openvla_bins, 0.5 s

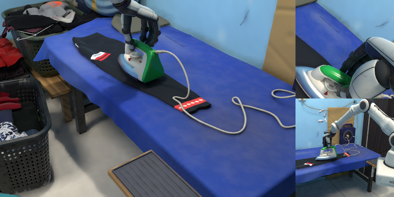R -38 -206 1318, 0 83 55, 76 -36 54, 25, tips 21 43 176, 29 89 179, 5 89 178, -17 88 172, -40 84 155. Camera 691, 0 -83 -55

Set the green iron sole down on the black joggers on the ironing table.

128 135 132 128 128 128 18 128 128 128 128 128 128 128 128 128 128 128 128 128 128 128
